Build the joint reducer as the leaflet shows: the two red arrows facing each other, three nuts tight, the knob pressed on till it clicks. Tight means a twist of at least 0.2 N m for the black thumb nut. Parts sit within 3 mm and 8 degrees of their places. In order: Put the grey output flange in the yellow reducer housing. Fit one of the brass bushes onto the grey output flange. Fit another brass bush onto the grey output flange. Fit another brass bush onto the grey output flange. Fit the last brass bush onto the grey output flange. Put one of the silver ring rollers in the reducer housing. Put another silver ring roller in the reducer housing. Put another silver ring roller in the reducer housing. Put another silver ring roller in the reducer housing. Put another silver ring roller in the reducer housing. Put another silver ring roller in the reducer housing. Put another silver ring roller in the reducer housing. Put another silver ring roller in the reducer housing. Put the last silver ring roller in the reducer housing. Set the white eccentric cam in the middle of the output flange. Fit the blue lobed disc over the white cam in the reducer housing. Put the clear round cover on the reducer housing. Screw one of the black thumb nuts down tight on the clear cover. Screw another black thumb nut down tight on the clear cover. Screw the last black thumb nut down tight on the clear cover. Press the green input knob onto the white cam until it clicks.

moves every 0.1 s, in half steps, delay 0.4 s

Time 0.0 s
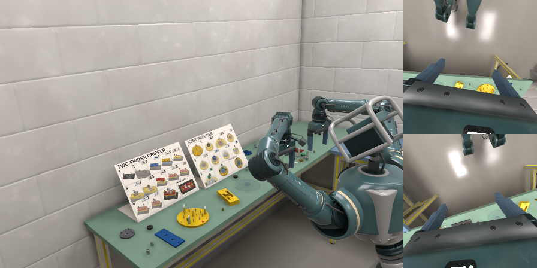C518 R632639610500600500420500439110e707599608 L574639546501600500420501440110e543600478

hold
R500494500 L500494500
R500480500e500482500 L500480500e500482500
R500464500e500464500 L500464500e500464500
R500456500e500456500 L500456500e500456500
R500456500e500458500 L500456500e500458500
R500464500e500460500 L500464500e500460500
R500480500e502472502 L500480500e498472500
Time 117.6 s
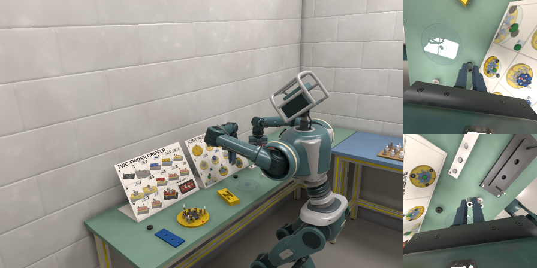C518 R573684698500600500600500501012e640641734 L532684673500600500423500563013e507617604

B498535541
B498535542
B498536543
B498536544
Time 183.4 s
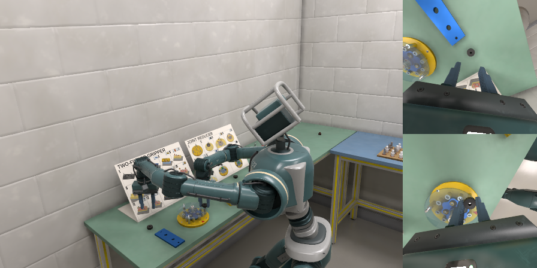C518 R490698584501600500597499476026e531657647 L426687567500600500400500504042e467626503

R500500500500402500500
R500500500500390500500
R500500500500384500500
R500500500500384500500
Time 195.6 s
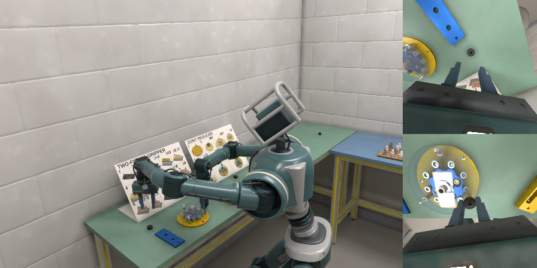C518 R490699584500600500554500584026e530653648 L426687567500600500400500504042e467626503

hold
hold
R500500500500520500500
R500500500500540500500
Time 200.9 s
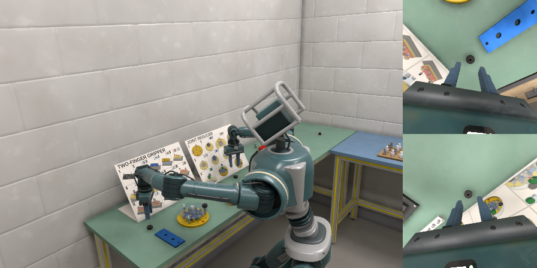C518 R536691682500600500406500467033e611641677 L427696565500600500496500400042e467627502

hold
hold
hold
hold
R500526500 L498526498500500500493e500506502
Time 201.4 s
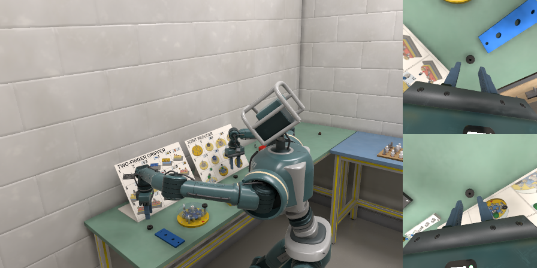C518 R537695683500600500408500461033e612642676 L427696565500600500496500400042e467627502

R500550502 L496554496
R500556502 L496562498
R500552500 L498554500
R502544500 L498544500
R500532500 L500532500
R500516500 L500518500
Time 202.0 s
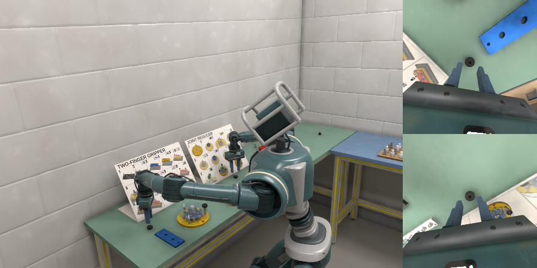C518 R537702684500600500408500461033e612643676 L426704565500600500496500400035e467630503

hold
hold
hold
R500500500500498500466 L500498500500498500465
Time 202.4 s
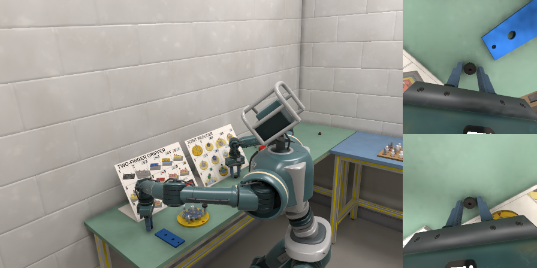C518 R537711684500600500408500461033e611644676 L426712565500600500496500400035e466635504

hold
L500500500500500500500
hold
hold
hold
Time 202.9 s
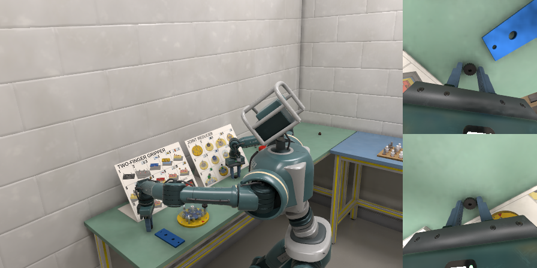C518 R537711684500600500408500460028e611644676 L426713564500600500496500400031e466636504

R500474500 L500490500
R498444500 L500478500
R498418498 L500464500e502474498
R492408492500498500500 L502456500
R477422473500488500500 L500446500
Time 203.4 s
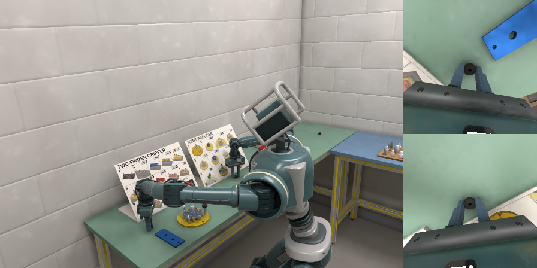C518 R537710684500600500408500460026e611644676 L426712564500600500496500400026e466636504

R460446452500480500500 L500444498
R447470436500474500500e442502512 L498450498500490500500
R439486426500470500500e428502511 L496460494500480500500
R431494417498466500500e420504509 L494472490500472500500
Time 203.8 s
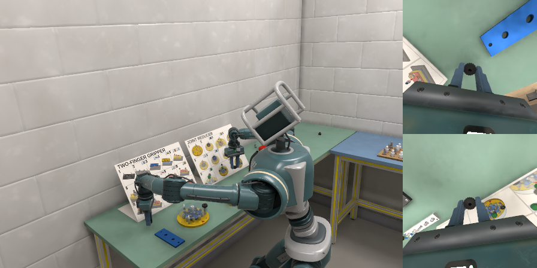C518 R535692682500600500409500458026e612642676 L426704564500600500496500400026e466631503

R428498409498462500500 L494482488500466500500
R426500407500462500500 L494488488500464500500
R424500407500462500500 L494488488500462500500
R424500407500460500500 L491490486500460500500e502488494
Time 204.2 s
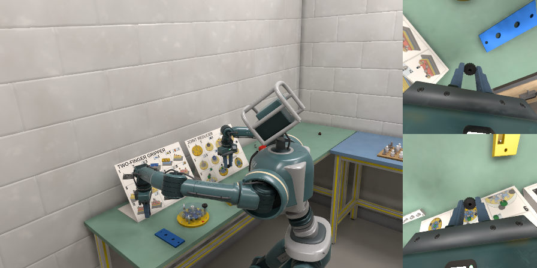C518 R524686667500600500420500440026e600642679 L425693564500600500507500400026e467626502

R424500409500462500500 L491490486500458500500e502488494
R424502407498462502500 L491490484500454500500e502490494
R424502407498462502500 L489492482500450500500
R424500407500462502500 L489490484500450500500
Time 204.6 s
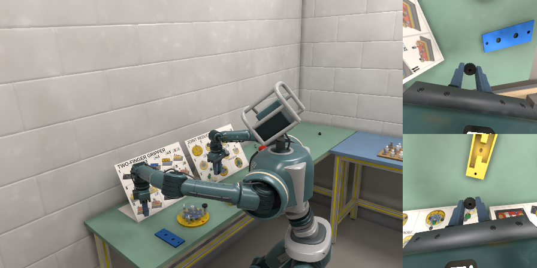C518 R507686646501600500441501419026e578644678 L424691561500600500535500406026e467624500

R424498407500462502500 L491488486500452500500
R426500409500462500500 L491490486500458500500
R429502413500462500500 L494494488500464500500
R435504422498466502500 L496496490500470500500
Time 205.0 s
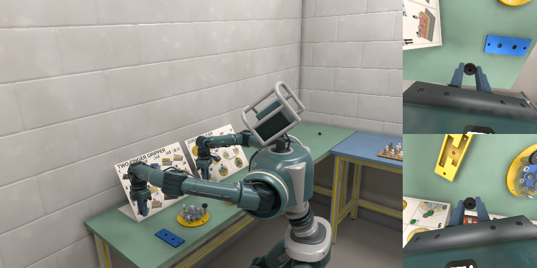C518 R491686625500600500468500405026e554645669 L422688557500600500566500425026e468622498

R443508432498472502500 L496494492500476500500
R452518442500476502500 L496496494500482500500e502490500
R458528450500480502500 L498498496500488500500
R475532469500488500500 L500498498500494500500
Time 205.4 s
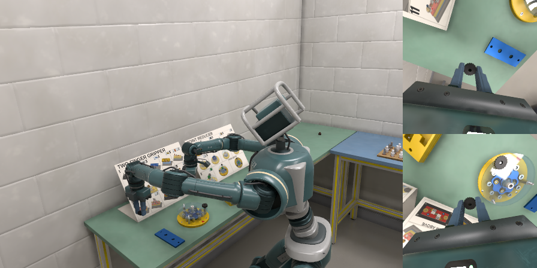C518 R475686605501600500496500400026e534644654 L420687555500600500586500449026e468621497

R490532488500494500500 L500500500
R496520498
hold
hold
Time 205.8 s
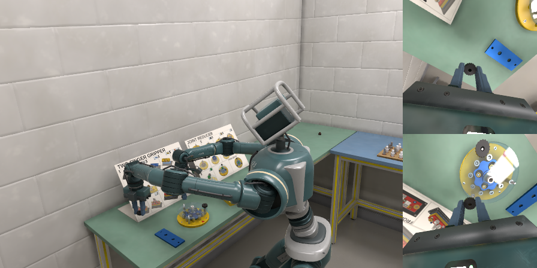C518 R465691592501600500514500401026e524644640 L419686553500600500592500460026e468620497

hold
hold
hold
hold
R502502500
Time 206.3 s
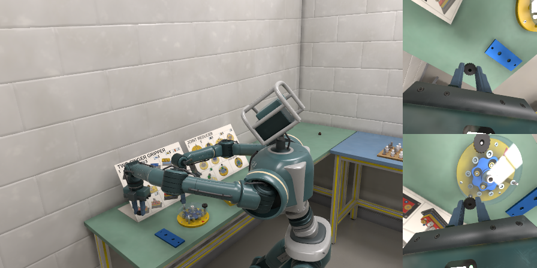C518 R464694591500600500515500401026e523646638 L419686553500600500592500460026e468620497

R502506498
R502510498
R502512498
R500514500
R500514500
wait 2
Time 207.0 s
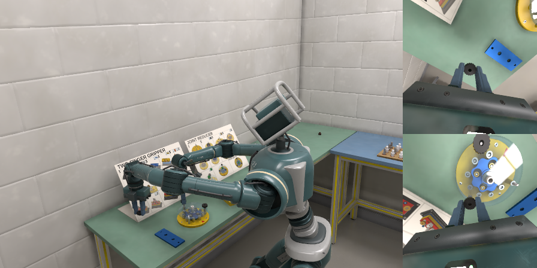C518 R465695591500600500515500401026e523647638 L419686553500600500592500460026e468620497

R500502500500520500500
R500502500500544500500
R500502500500574502500
R500502500500600502500
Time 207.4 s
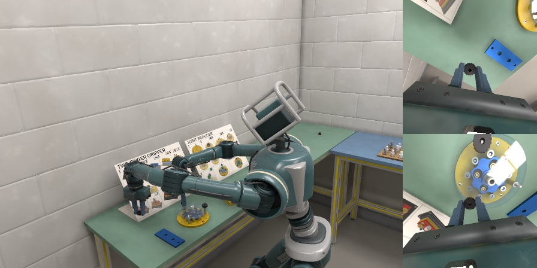C518 R465697591500600500515500401026e523648638 L419686553500600500592500460026e468620497

R500502500500612500500
R500502500500614500500
R500502500500614502500
R500502500500616502500
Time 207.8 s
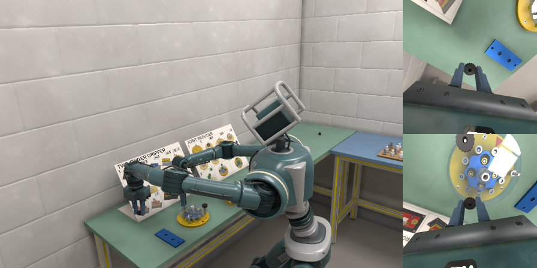C518 R465697591500600500482500402026e523648638 L419686553500600500592500460026e468620497

R502502500500616500500
R502502500500614500500e502518498
R502502500500614502500
R502502500502616502500
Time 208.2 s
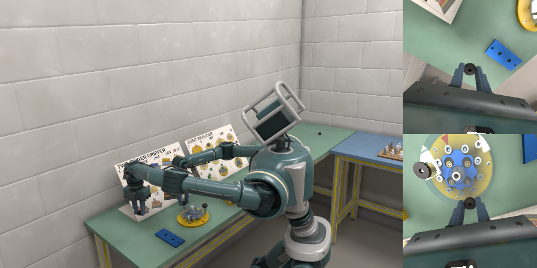C518 R465697591500600500414500450026e523650638 L419686553500600500592500460026e468620497

R502502500500616500500
R502502500500614500500
R502502500500614500500
R502502500500614500500
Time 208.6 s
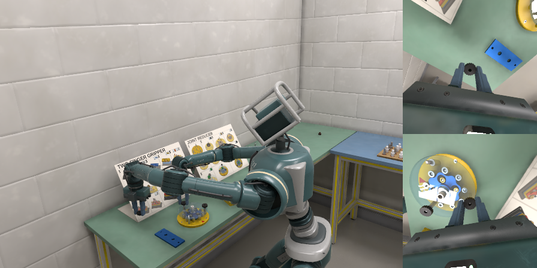C518 R464698591500600500406500535026e524653637 L419686553500600500592500460026e468620497

R502502500500616500500
R502502500500616500500
R502502500502614500500e500504498
R502502500500614500500
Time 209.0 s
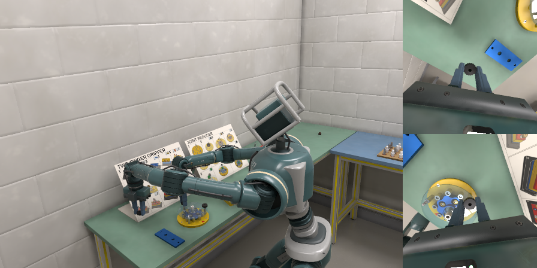C518 R464698591500600500467500594026e524655637 L419686553500600500592500460026e468620497

R502502498500616500500
R502502498500616500500e500504498
R502502498500614500500e500494502
R502502498500614500500
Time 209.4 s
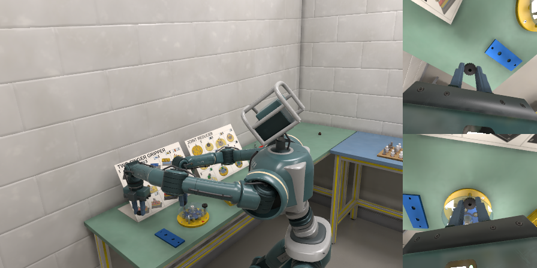C518 R464698591500600500551500586026e524656636 L419686553500600500592500460026e468620497

R502502498500616500500
R502502498500608500500
R502502498500566502500
hold
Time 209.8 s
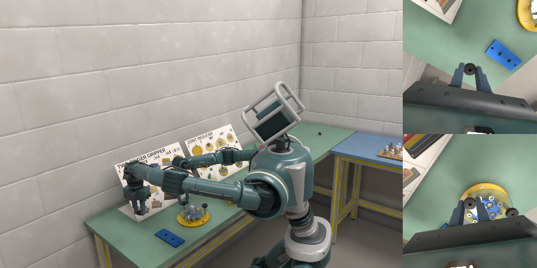C518 R464698591500600500599500515026e524657636 L419686553500600500592500460026e468620497

R502502498500504500500
hold
hold
R502502498500488500510
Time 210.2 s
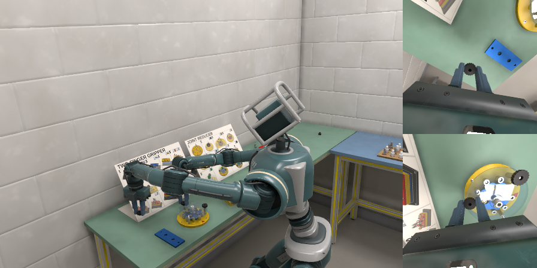C518 R465698591500600500584500446026e524659635 L419686553500600500592500460026e468620497

R502502498500474500508
R500500500500450498500
R498498502500424498500
R500500500500402500500
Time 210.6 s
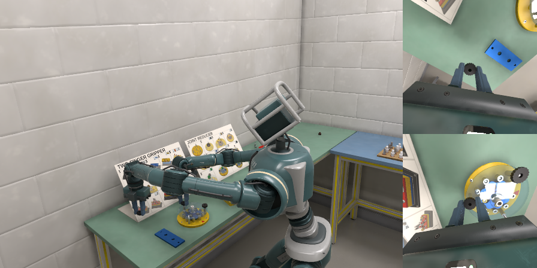C518 R465698591500600500583500444026e524659635 L419686553500600500592500460026e468620497

R500500500500390500500
R500498500500386500500
R500500502500384498500
R500500500498384498500
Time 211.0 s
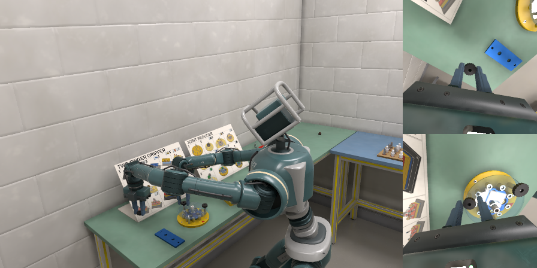C518 R465698591500600500598500479034e524657636 L419686553500600500592500460026e468620497

R500500500498384500500
R500500500500384500500
R500500500500384500500
R500498500500384500500
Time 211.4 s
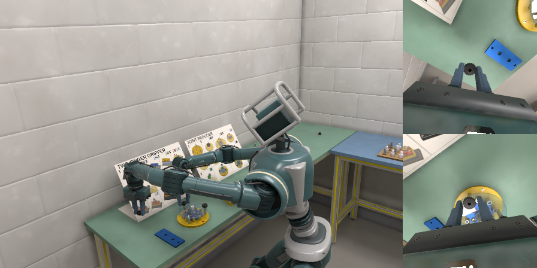C518 R465698591500600500580500561034e524654637 L419686553500600500592500460026e468620497

R500498502500384498500
R500500500498384498500
R500500498498384500500
R500500500500384500500
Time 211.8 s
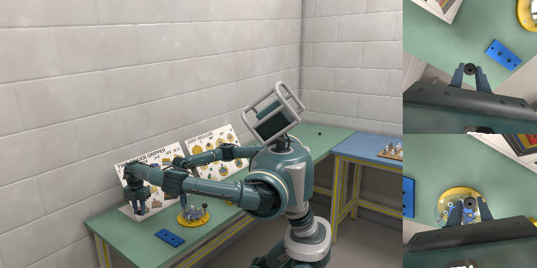C518 R465698591500600500503500600034e524651638 L419686553500600500592500460026e468620497

R500500500500384500500
R500500500500384498500
R500500500500384498500
R500498500498384500500
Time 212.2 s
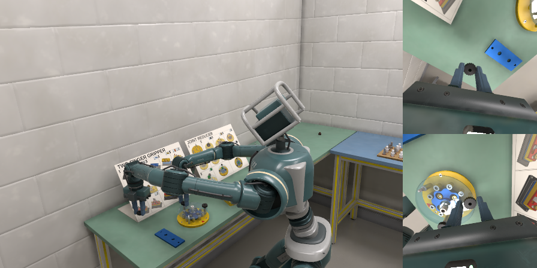C518 R465698591500600500424500565034e524649638 L419686553500600500592500460026e468620497

R500498500498384500500e500504500
R500500500500386500500
R500502500500386498500
R500500500500384498500
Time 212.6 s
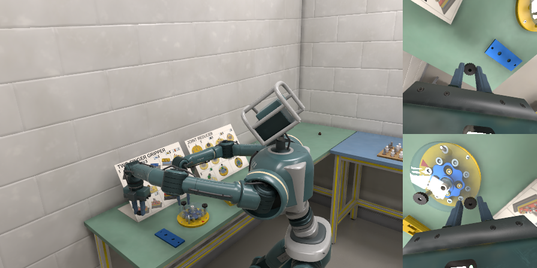C518 R465698591500600500402500482034e523647638 L419686553500600500592500460026e468620497

R500498500500384500500
R500500500500384500500
R500500500500392500500
R500500500500434500500
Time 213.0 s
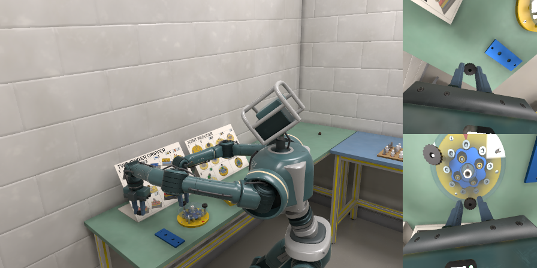C518 R465698591500600500452500413034e524647638 L419686553500600500592500460026e468620497

R500500500500478500500
R500500500500496500500
hold
hold
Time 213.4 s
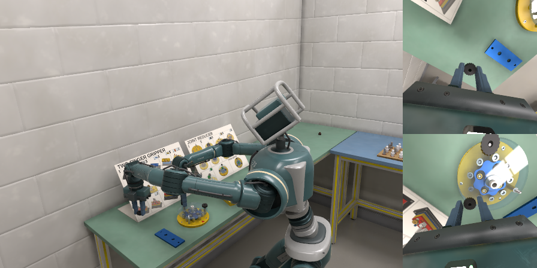C518 R465698591500600500536500407034e523645639 L419686553500600500592500460026e468620497

R500500500500510500466
R500500500500524500500
R500500500500550500500
R500500500500576500500
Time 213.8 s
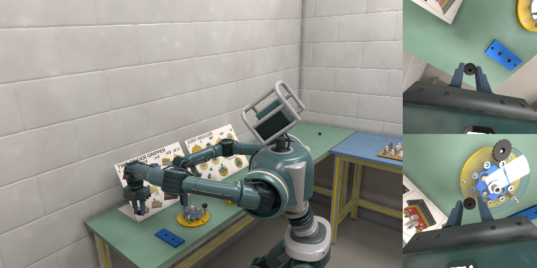C518 R465698591500600500545500411034e523645639 L419686553500600500592500460026e468620497

R500500500500598500500
R500500500500610500500
R500500500500614500500
R500500500500616502500
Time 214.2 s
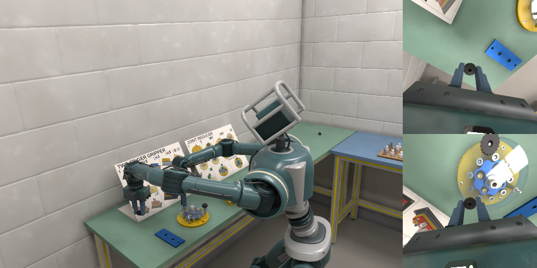C518 R465698591500600500518500402026e523645639 L419686553500600500592500460026e468620497

R500500500502616502500
R500500502500616500500
R500500502500616500500
R502500502502616500500
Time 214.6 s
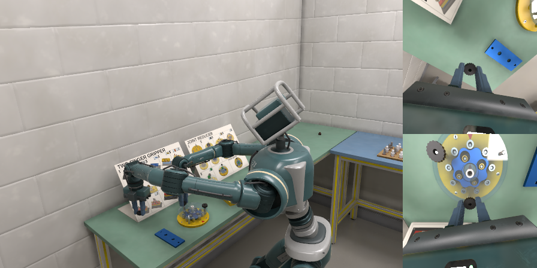C518 R465698591500600500439500421026e523646638 L419686553500600500592500460026e468620497

R502500502502616502500e500516498
R502500502502616502500
R502500502500616500500
R502500502500616500500
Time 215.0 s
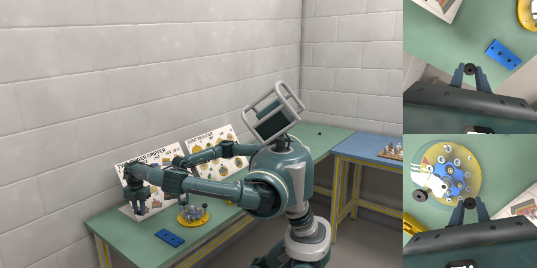C518 R464698591500600500400500497026e523647638 L419686553500600500592500460026e468620497

R502500500502616500500
R502500500502616500500
R504500500502616500500
R504500500502616500500
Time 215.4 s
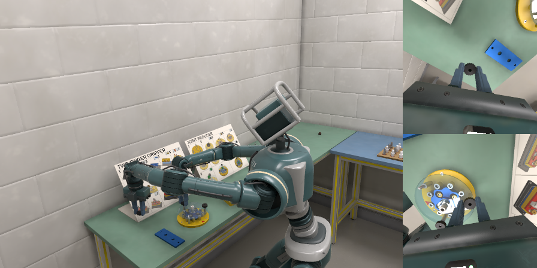C518 R464698591500600499435500576026e524650638 L419686553500600500592500460026e468620497

R504500500502616500500
R504500500502616500500
R502500498500616500500
R502500498500616500500
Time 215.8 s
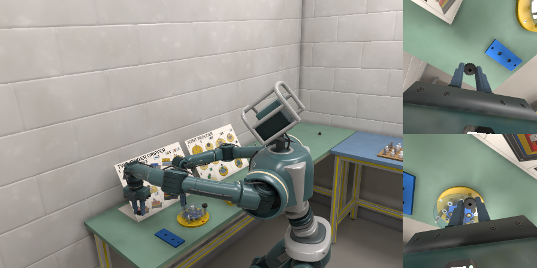C518 R464698591500600500518500598026e524652638 L419686553500600500592500460026e468620497

R502500498500614500500
R502500498500614500500
R502500498500616500500
R502500498500608500500
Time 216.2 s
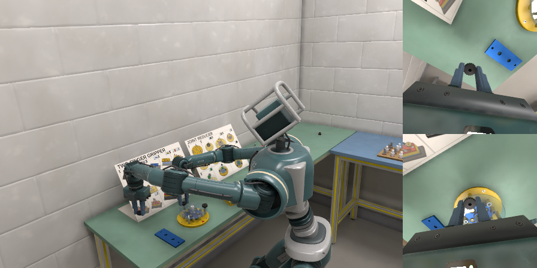C518 R464698591500600500588500547026e524654637 L419686553500600500592500460026e468620497

R502500498500568500500
hold
hold
hold
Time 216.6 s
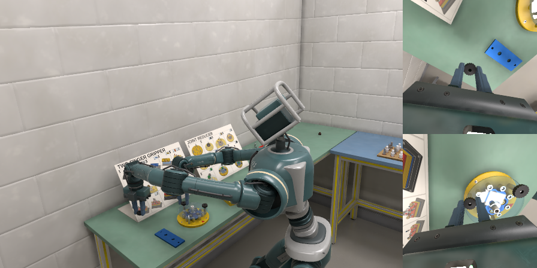C518 R465698591500600500593500462026e524656636 L419686553500600500592500460026e468620497

R500500498500490500510
R500500498500476500508
R500500500500448500500
R500500500500422500500
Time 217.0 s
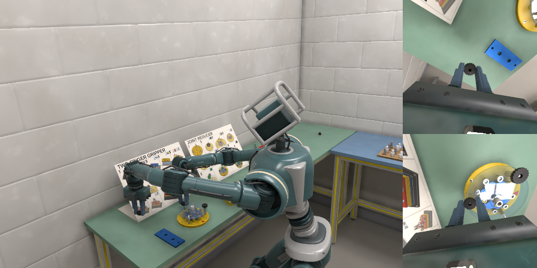C518 R465698591500600500583500445026e524657636 L419686553500600500592500460026e468620497

R500500500500404500500
R500500500500392500500
R500500502500386500500
R500500502500384500500
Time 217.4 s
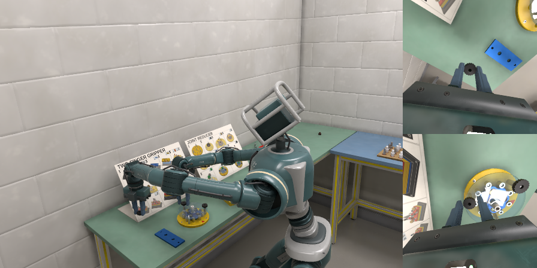C518 R465698591500600500596500471034e524657636 L419686553500600500592500460026e468620497

R500498500500384498500
R500498500500384498500e500498500
R500500500498384500500
R500502500498384500500
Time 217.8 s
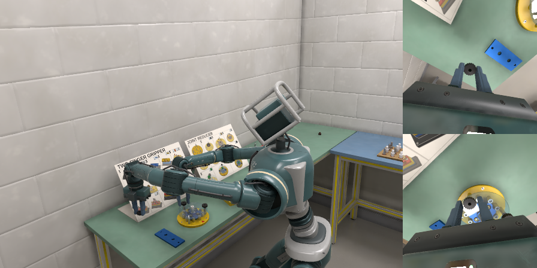C518 R465698591500600500586500551034e524654637 L419686553500600500592500460026e468620497

R500500500500384500500
R500500500500384498500
R500500500500384498500
R500500498500384500500
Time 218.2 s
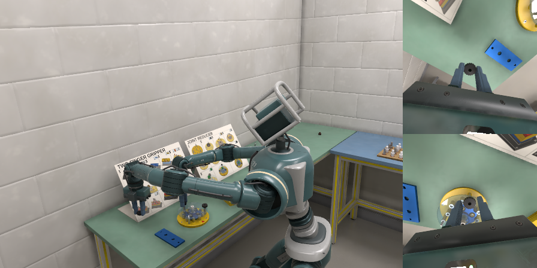C518 R465698591500600500514500599034e524652638 L419686553500600500592500460026e468620497

R500500500500384500500
R500500500498384498500
R500500500498384498500
R500500500500384500500
